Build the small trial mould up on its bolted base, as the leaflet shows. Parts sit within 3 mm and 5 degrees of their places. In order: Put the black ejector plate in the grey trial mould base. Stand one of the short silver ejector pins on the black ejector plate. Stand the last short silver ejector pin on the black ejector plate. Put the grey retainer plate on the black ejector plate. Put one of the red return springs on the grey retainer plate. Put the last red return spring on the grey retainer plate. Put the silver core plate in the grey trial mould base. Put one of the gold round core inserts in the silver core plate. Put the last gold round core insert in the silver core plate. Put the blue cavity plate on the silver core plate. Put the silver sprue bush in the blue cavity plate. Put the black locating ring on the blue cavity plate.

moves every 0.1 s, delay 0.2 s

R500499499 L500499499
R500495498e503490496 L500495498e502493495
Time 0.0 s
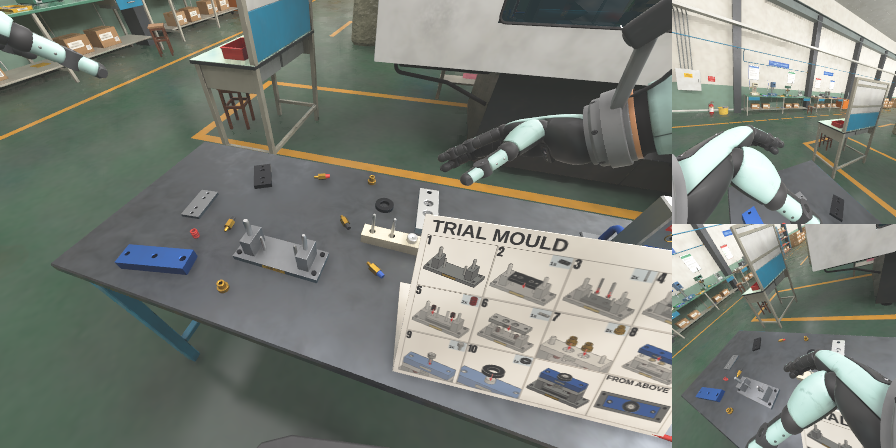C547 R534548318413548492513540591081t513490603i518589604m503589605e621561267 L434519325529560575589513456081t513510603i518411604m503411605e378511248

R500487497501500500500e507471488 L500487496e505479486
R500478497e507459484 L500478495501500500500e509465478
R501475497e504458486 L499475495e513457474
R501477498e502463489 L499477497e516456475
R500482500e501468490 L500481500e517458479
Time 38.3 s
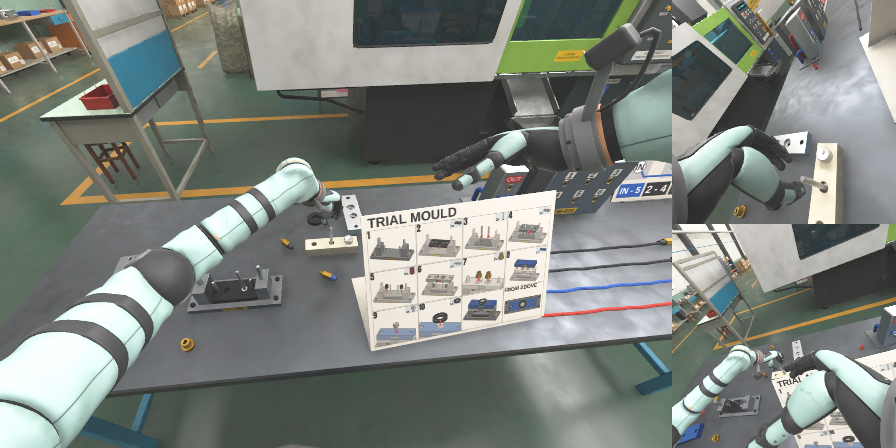C544 R535549324413548491513540591081t513490603i518589604m503589605e625549264 L496623383500600500441500419026t513480604i518441606m503441605e434584309

hold
hold
hold
L499508500
L499517501
L499518500
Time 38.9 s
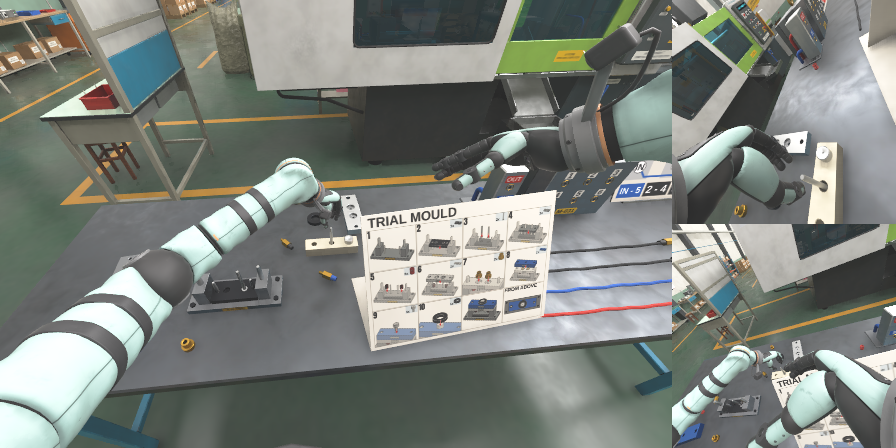C544 R535549324413548492513540591081t513490603i518589604m503589605e625549264 L496625383500600500441500419026t513480604i518441606m503441605e434584309

L499515499
L499508499
hold
L499499498
hold
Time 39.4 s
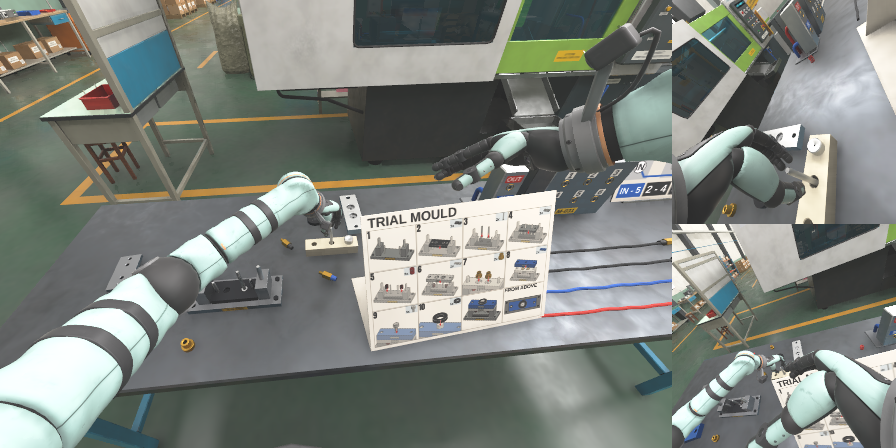C544 R535549324413548491513540591081t513490603i518589604m503589605e625549264 L496632383500600500441500419026t513480604i518441606m503441605e435587308

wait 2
L500499499t500496500i500506500m500505500
hold
L500499499t500496500i500507499m500505500
Lt500496500i500507499m500505500
Lt499496500i500506500m500505500
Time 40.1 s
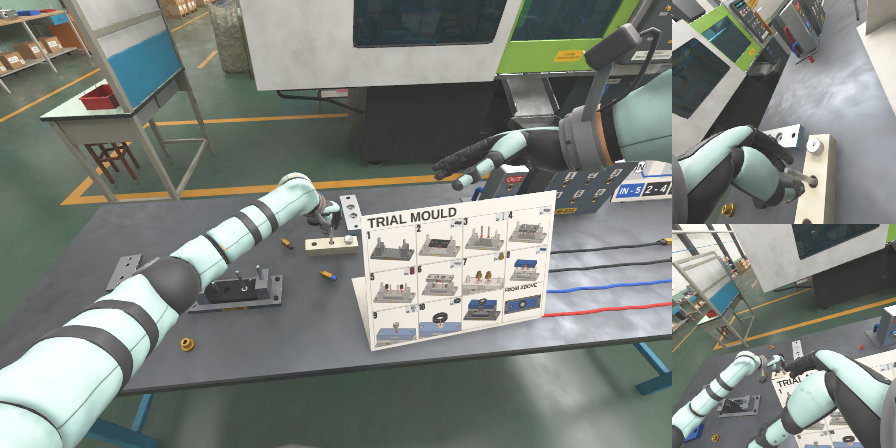C544 R535549324413548491513540591081t513490603i518589604m503589605e625549264 L496632383500600500441500419018t513477604i518446606m503446605e435587308

Lt499496500m500505500
Lt500496500i500505500m500505500
Lt500496500i500506500m500505500
Lt500495500m500505500
Lt500499500i500502499m500501500
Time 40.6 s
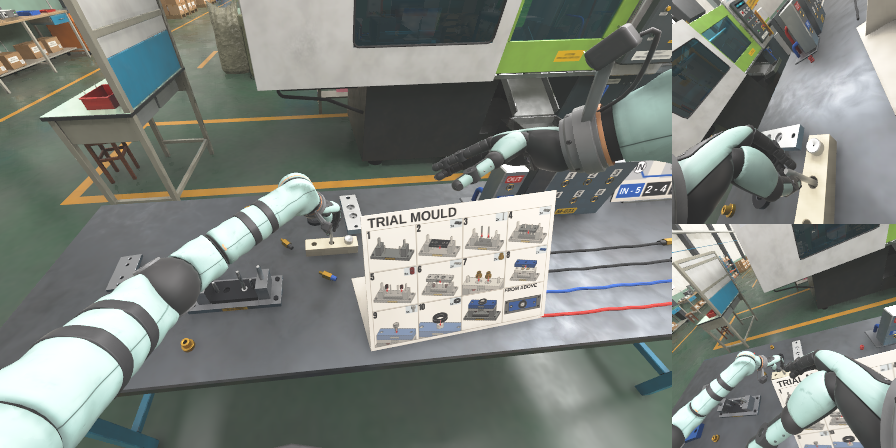C544 R535549324413548491513540591081t513490603i518589604m503589605e625549264 L496632383500600500441500419006t513472604i518454606m503453605e435587308

L499497499t501496498i499504498m500500499
L499491499
L499483498t501493498i500502499m500503499
L498476497m500505499
L496471497i500501499m501504499
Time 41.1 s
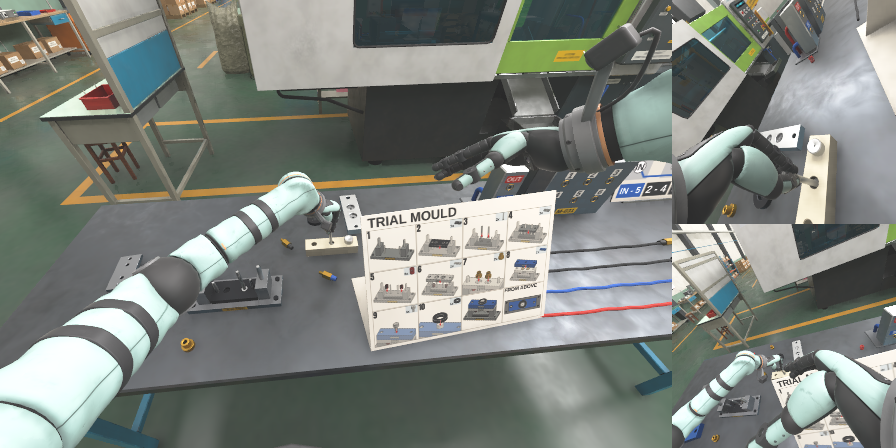C544 R535549324413548491513540591081t513490603i518589604m503589605e625549264 L496630383500600500441500419000t513469604i517461604m503454605e435586308

L494463493
L490456489
L488453488m500503499
L488454488t500492498i500501500
L491462489500499500500
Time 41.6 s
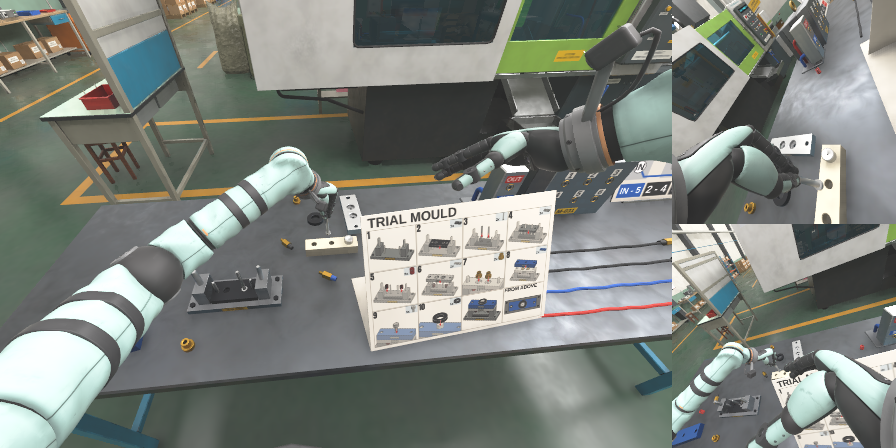C544 R535549324413548491513540591081t513490603i518589604m503589605e625549264 L493611380500600500441500419000t513470604i517462604m504455605e427580310

L493473492i500502499
L496485496499500500500m500504498
L499494498t500495499i500502499
Lt500496499
L499498499
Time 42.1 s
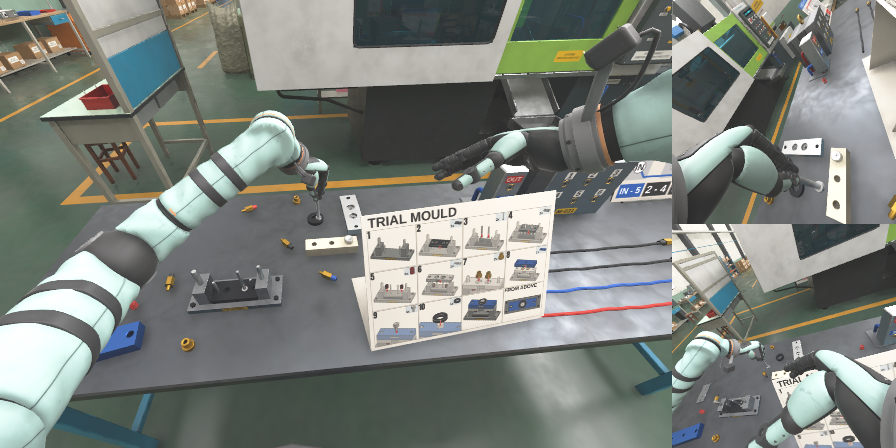C544 R535549324413548491513540591081t513490603i518589604m503589605e625549264 L489597377500600500441500419000t513468604i518460605m503455606e423575311

hold
B498504498
B494512494
B489520489
B485528485
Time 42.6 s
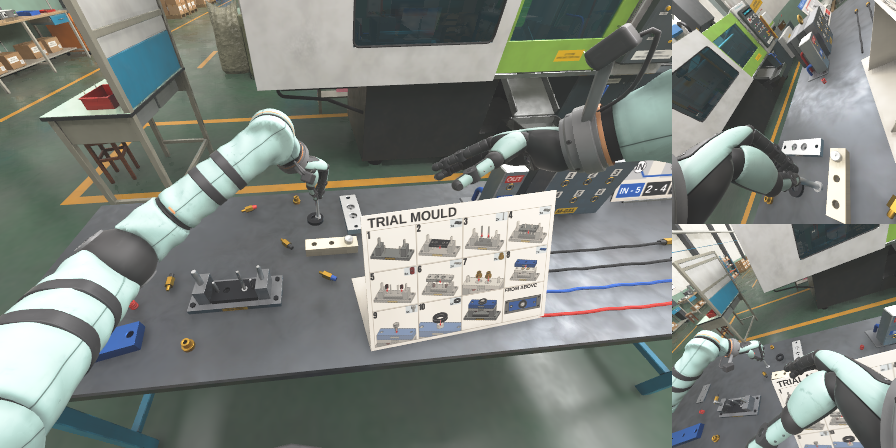C544 R535550324413548491513540591081t513490603i518589604m503589605e622549263 L489597376499600500441500419000t513469605i518460605m503455606e421574310

B482536481
B479542477
B476548475
B473553472
B472556470
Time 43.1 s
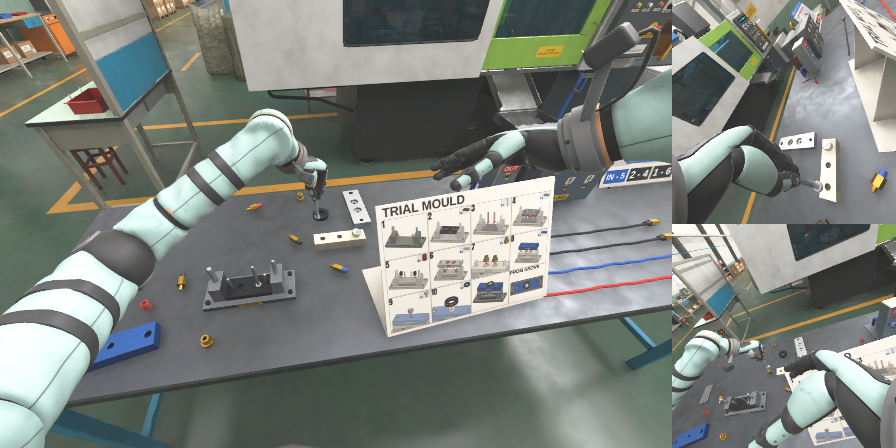C544 R535549324413548491513540591081t513490603i518589604m503589605e621549262 L489597376500600500441500419000t513469605i518460605m503455606e420575310

B471559469
B470561468
B470561468
B471560468
B471558469
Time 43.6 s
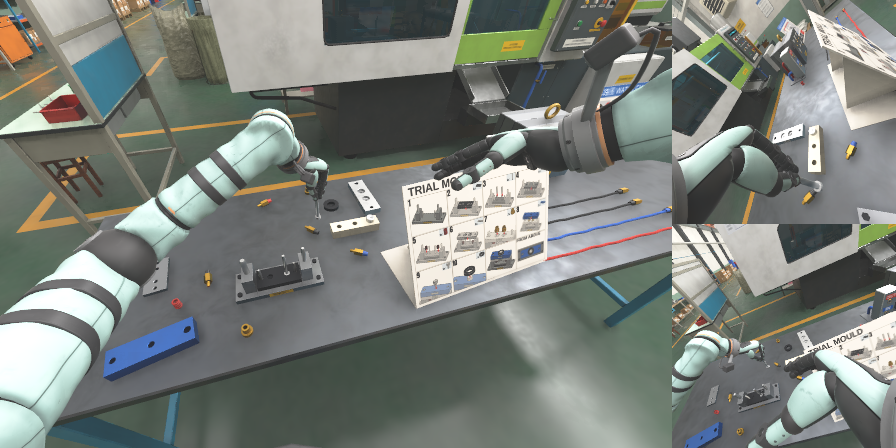C544 R535549324413548492513540591081t513490603i518589604m503589605e622549262 L489597377500600500441500419000t513469605i518460605m503455606e420575311

B473554471
B475549474
B478544477
B481538480
B485530484
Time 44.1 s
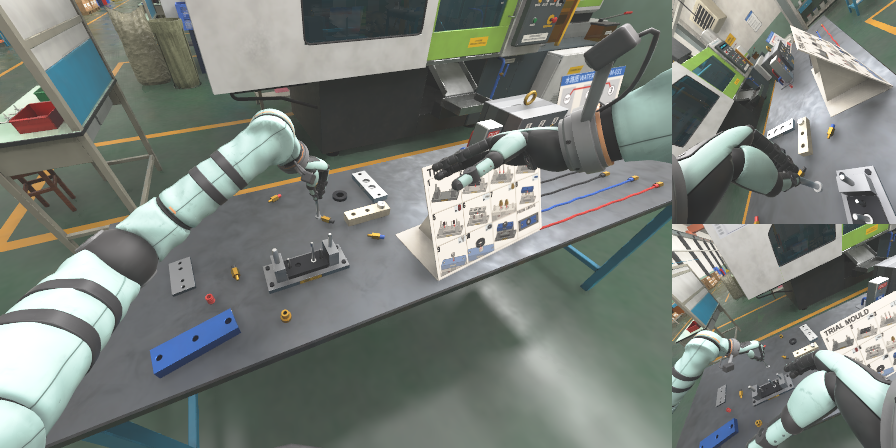C544 R535549324413548492513540591081t513490603i518589604m503589605e623549263 L490597377500600500441500419000t513469605i518460605m503455606e422575311

B488523488
B492515492
hold
hold
hold
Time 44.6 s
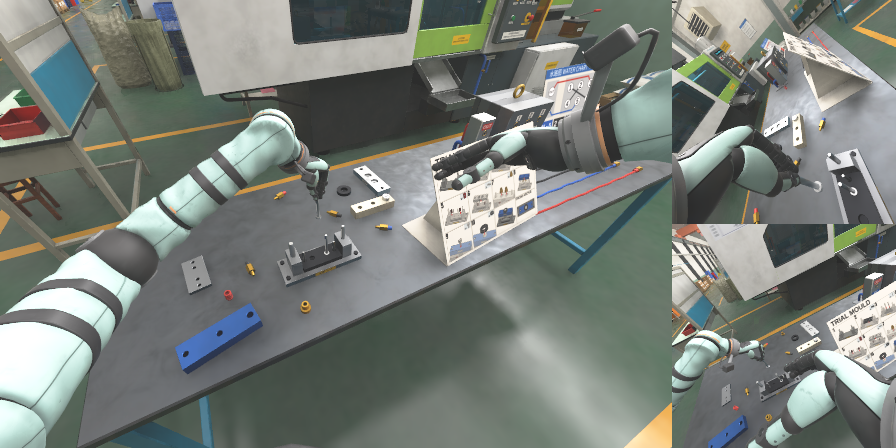C544 R536549324413548492513540591081t513490603i518589604m503589605e626549265 L490597377500600500441500419000t513469605i518460605m503455606e425575311

hold
hold
hold
hold
Lt499496499
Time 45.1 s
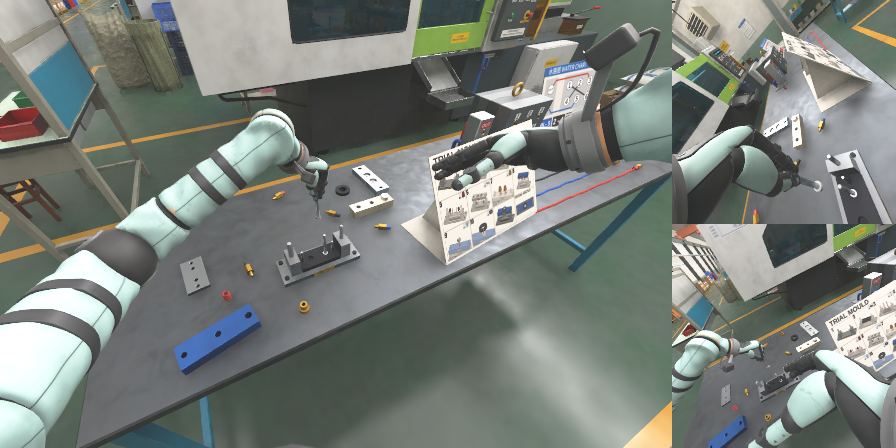C544 R535549324413548491513540591081t513490603i518589604m503589605e624549264 L489597376500600500441500419000t513469605i518460605m503455606e422574310

hold
hold
L496510496
L492523492
L490532490
